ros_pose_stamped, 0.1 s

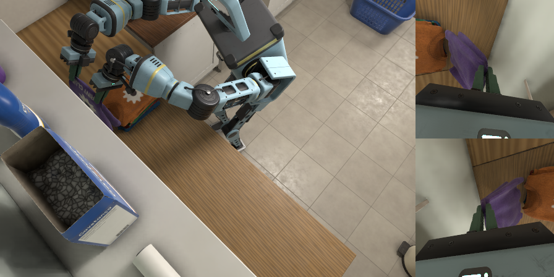R 747 -41 1217, 57 22 -79, -72 -32 -61, 7. L 687 96 1217, 63 7 -77, 72 32 62, 7. Base. Camera 557 750 2134, -18 -35 -92, -91 41 2
right_pose: {position: {x: 0.7471, y: -0.0406, z: 1.2175}, orientation: {x: -0.791, y: 0.519, z: -0.189, w: 0.263}}
right_gripper: {position: 0.0070}
left_pose: {position: {x: 0.6865, y: 0.0955, z: 1.2174}, orientation: {x: 0.537, y: 0.774, z: 0.223, w: 0.252}}
left_gripper: {position: 0.0068}
base: {forward: 0.0000, left: 0.0000, turn_left: 0.000}

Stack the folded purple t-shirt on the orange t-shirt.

right_pose: {position: {x: 0.7471, y: -0.0407, z: 1.2177}, orientation: {x: -0.791, y: 0.519, z: -0.189, w: 0.264}}
right_gripper: {position: 0.0063}
left_pose: {position: {x: 0.6864, y: 0.0955, z: 1.2177}, orientation: {x: 0.537, y: 0.773, z: 0.223, w: 0.252}}
left_gripper: {position: 0.0063}
base: {forward: 0.0000, left: 0.0003, turn_left: 0.000}
